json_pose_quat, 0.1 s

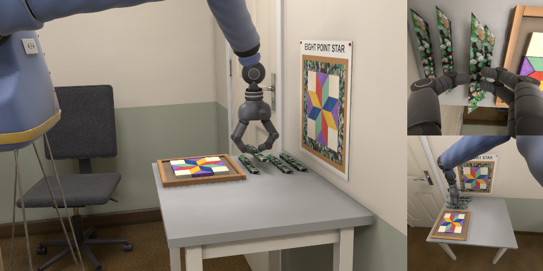R 797 134 50, 1 1 -100, -100 -10 -1, 18, tips 0 -21 158, 15 20 160, -15 20 160. Base. Camera 536 -1298 446, 6 97 -22, 100 -7 -4
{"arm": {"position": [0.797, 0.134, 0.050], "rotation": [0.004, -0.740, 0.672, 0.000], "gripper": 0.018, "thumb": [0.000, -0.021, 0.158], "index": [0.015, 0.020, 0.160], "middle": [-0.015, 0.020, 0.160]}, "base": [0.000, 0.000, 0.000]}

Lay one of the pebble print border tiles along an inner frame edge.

{"arm": {"position": [0.750, 0.121, 0.051], "rotation": [0.001, -0.740, 0.672, 0.001], "gripper": 0.003, "thumb": [0.000, -0.017, 0.156], "index": [0.015, 0.016, 0.158], "middle": [-0.015, 0.016, 0.159]}}
